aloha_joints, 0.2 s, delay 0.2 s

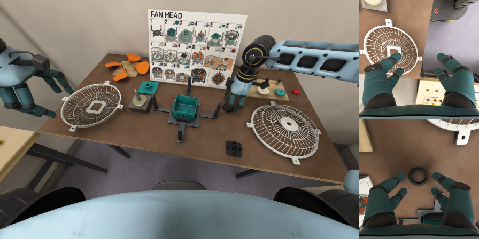R joints 117 50 -120 105 -76 78 58, 469 -224 42, 0 0 -100, -99 17 0, 51, tips 19 -34 131, 19 34 131, -19 34 131, -19 -34 131. L joints 121 84 -89 120 -70 115 -142, 344 349 196, 0 0 -100, -100 5 0, 69, tips 18 42 131, 19 -42 131, -19 -43 131, -19 42 131. Torso joints 579. Base. Head 0 57. Camera 122 1 446, 54 0 -84, 0 -100 0
[2.115, 1.461, -1.556, 2.094, -1.221, 2.012, -2.478, 0.61, 0.018, 0.042, 0.131, 0.019, -0.042, 0.131, -0.019, -0.043, 0.131, -0.019, 0.042, 0.131, 2.035, 0.876, -2.093, 1.831, -1.322, 1.354, 1.016, 0.46, 0.019, -0.034, 0.131, 0.019, 0.034, 0.131, -0.019, 0.034, 0.131, -0.019, -0.034, 0.131, 0.579, 0.000, 0.000, 0.000, 0.001, 1.000]

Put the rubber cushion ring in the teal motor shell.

[2.115, 1.461, -1.556, 2.095, -1.221, 2.012, -2.478, 0.62, 0.018, 0.043, 0.131, 0.019, -0.043, 0.132, -0.019, -0.043, 0.132, -0.019, 0.043, 0.131, 1.989, 0.877, -2.113, 1.835, -1.371, 1.299, 1.026, 0.25, 0.019, -0.021, 0.131, 0.019, 0.021, 0.131, -0.019, 0.022, 0.131, -0.019, -0.022, 0.131, 0.579, 0.000, 0.000, 0.000, 0.000, 0.999]
